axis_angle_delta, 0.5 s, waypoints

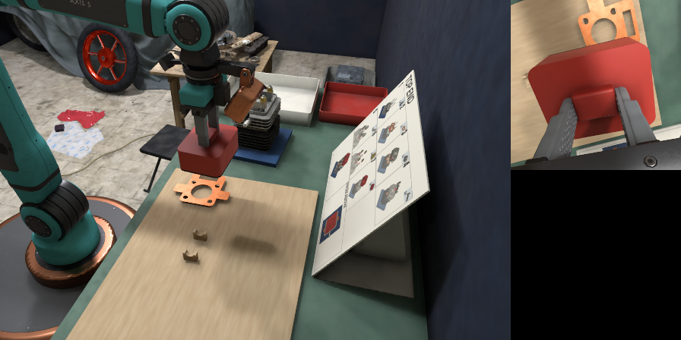R 517 -191 994, 1 1 -100, 41 91 1, 40. Camera 543 -861 1442, 8 77 -63, 100 -10 0

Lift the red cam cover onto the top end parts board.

position: -8.6 -17.8 -5.1; rotation: -0.93 0.36 0.05 0.6; gripper: 0.0
